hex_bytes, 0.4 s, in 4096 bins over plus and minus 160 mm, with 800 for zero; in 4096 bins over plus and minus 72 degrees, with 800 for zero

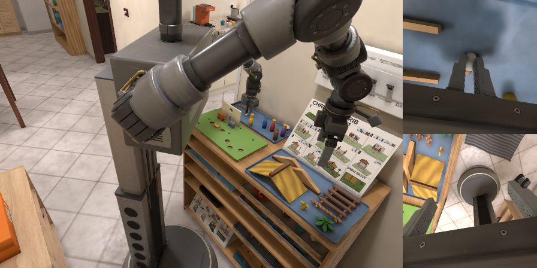R 363 452 556, 0 100 0, -34 0 -94, 110. L 328 840 1374, 0 100 0, 56 0 -83, 13. Base. Camera 862, 2 59 80, 100 -4 0

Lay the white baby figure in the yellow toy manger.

8008008008008008000007CC80556D8007FC7CFE74800800800
